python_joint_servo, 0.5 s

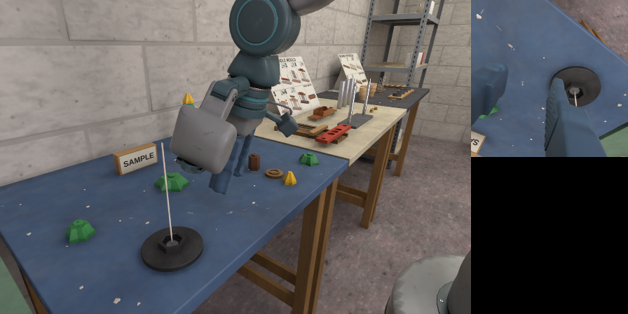R joints -29 1 130 0 34 -2, 402 207 910, 24 13 -96, -51 86 -1, 46. Torso joints 30. Camera 66 435 1125, 73 -56 -38, -61 -79 1
arm.servo_j([-0.508, 0.013, 2.260, 0.004, 0.592, -0.033])
arm.gripper.move(0.046)
torso.move(0.030)

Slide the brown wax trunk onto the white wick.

arm.servo_j([-0.258, 0.053, 2.293, -0.158, 0.392, 0.218])
